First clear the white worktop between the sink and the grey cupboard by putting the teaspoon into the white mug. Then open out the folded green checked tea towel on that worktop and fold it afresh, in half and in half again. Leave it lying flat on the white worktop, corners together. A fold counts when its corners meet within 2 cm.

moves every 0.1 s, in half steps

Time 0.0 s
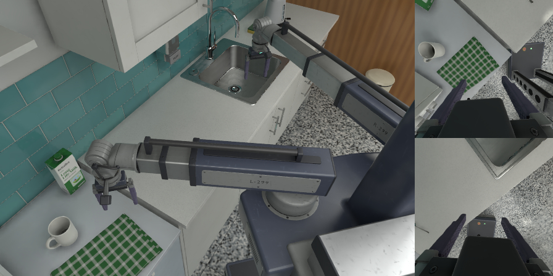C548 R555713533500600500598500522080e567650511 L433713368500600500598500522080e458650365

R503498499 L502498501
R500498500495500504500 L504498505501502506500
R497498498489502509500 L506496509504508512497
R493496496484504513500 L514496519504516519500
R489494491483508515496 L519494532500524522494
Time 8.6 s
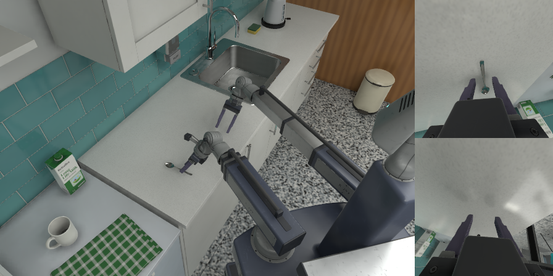C548 R519774507461581456588520457049e556723513 L474777451449586507460484410037e518723424

hold
L501500498501500498500
L501508498501500491500
L499516497499500483500
L499522497502500475500
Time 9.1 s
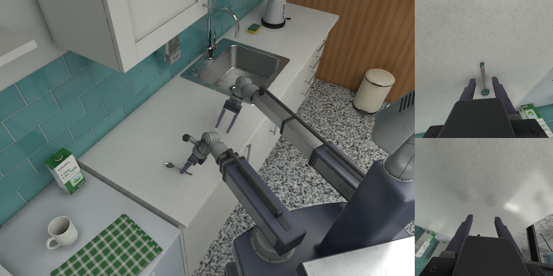C548 R518774507461581457588520457049e556723513 L474779451454588507459486410037e516723424

L499522497506500473500
L501516498511502476500
L501506498513504484500
L501502498
L501500498502500497463
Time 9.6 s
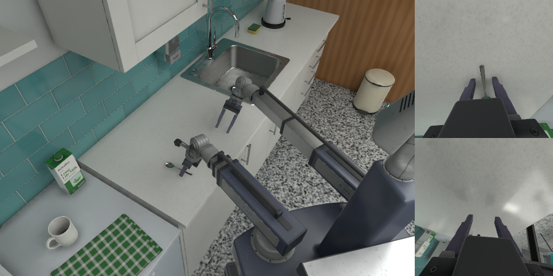C548 R519774507461581457588520457049e556723513 L474782450469594515456500410037e508723421

L503500499500500500500
hold
hold
hold
hold
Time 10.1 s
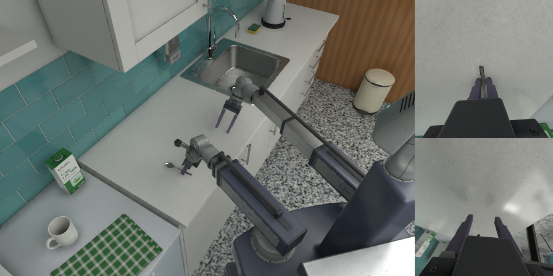C548 R519774507461581457588520457049e556723513 L474782450469594515456500410008e508723420

L499500502
hold
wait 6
L494496498500492507500
L487490494500486514500
L482482488498476521500
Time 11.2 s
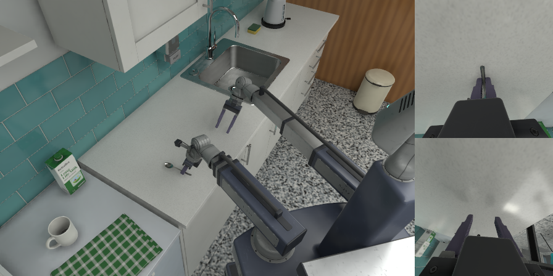C548 R518774507461581456588520457049e556723513 L473782450467593514459499409007e509723421

L478476483499472523500
L477472480501466524500
L474470481501466524500
L473470480503466524500
L471470478504466522500
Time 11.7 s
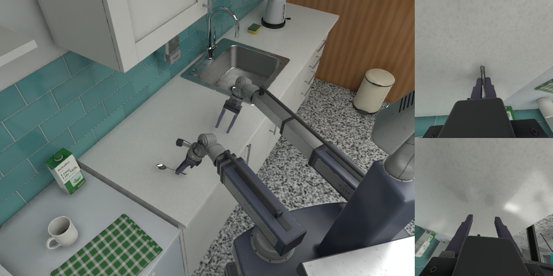C548 R518774507461581456588520457049e556723513 L467776445445584502487494401007e514723423

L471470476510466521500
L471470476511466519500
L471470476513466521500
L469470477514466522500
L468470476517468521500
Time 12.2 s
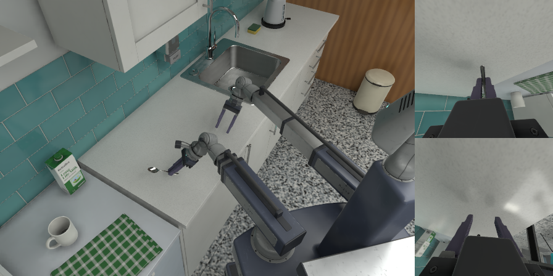C548 R518774507461581456588520457049e556723513 L459770439433573492517504401007e514723423

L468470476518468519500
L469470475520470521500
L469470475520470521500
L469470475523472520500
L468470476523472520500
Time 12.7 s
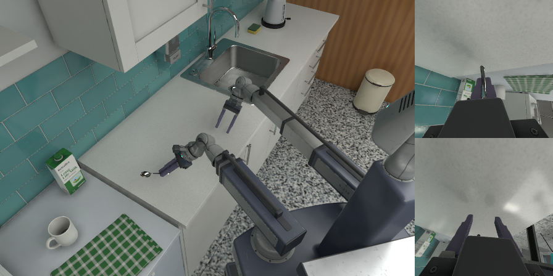C548 R518774507461581456588520457049e556723513 L451763433424563485539525411007e512723422

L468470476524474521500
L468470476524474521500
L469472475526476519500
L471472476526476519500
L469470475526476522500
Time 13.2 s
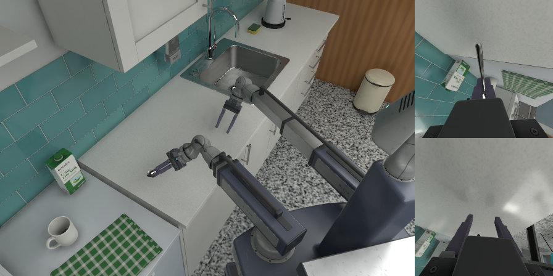C548 R518774507461581456588520457049e556723513 L443757427418553480550550429005e509723420

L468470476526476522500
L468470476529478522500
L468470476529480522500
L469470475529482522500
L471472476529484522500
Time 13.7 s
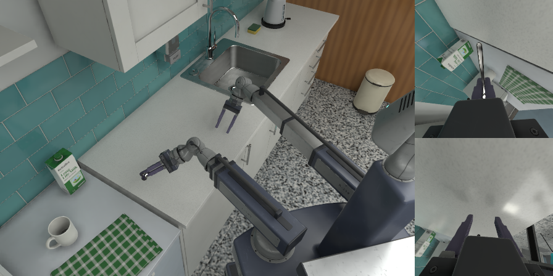C548 R518774507461581456588520457049e556723513 L434751422413543476549574454005e505723417

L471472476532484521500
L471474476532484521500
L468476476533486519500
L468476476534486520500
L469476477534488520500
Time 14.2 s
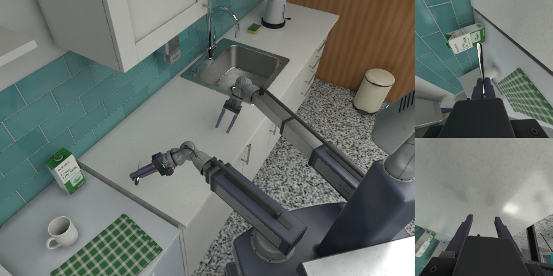C548 R518774507461581456588520457049e556723513 L427746416410535475540589479005e501723413

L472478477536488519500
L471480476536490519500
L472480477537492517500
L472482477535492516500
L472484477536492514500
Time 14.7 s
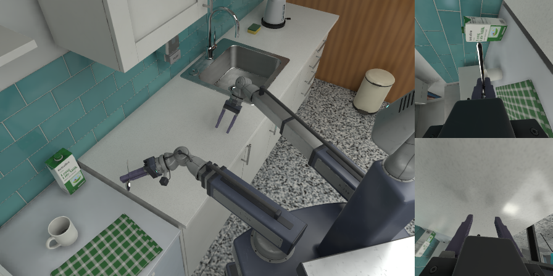C548 R518774507461581456588520457049e556723513 L419741410407528477525596514005e496723408

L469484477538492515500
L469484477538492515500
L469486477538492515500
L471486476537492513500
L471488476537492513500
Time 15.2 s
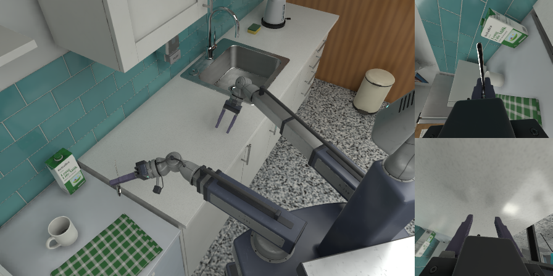C548 R518774507461581456588520457049e556723513 L411738404405523478511588546005e491723403

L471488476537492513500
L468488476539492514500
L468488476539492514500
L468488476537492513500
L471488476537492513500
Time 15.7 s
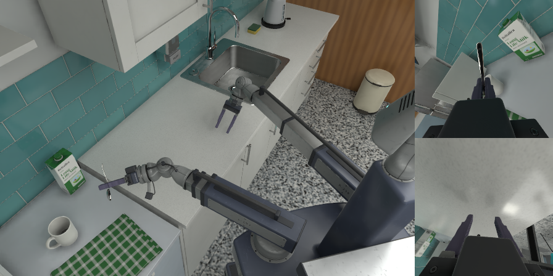C548 R518774507461581456588520457049e556723513 L403736398404520479498569572005e484723399

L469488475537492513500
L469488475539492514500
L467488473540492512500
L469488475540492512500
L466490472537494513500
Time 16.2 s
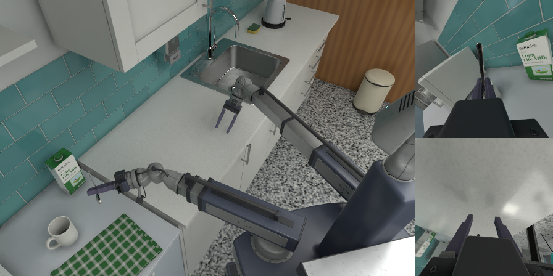C548 R518774507461581456588520457049e556723513 L394734392404516478487541590005e477723395

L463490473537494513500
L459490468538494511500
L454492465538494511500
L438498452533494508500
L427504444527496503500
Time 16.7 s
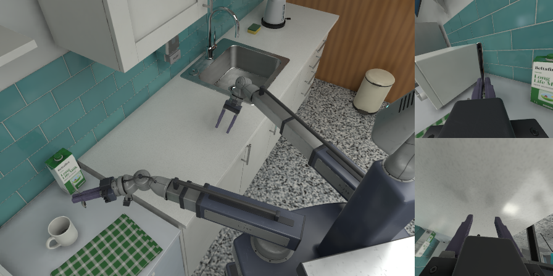C548 R518774507461581456588520457049e556723513 L383733383404515478479509597005e467723388

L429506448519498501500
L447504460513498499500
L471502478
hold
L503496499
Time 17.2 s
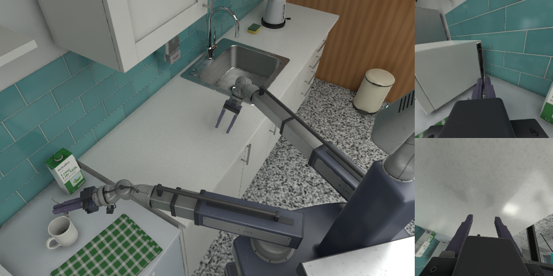C548 R518774507461581456588520457049e556723513 L371734375404517478478499598005e455723382

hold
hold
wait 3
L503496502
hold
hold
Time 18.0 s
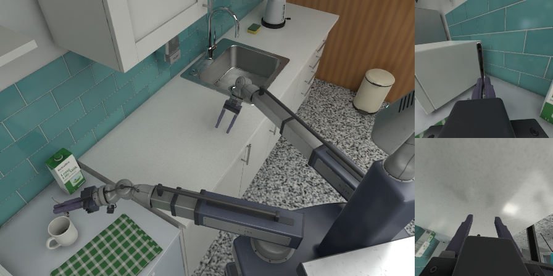C548 R518774507461581456588520457049e556723513 L371734375404517478478500598005e456723383

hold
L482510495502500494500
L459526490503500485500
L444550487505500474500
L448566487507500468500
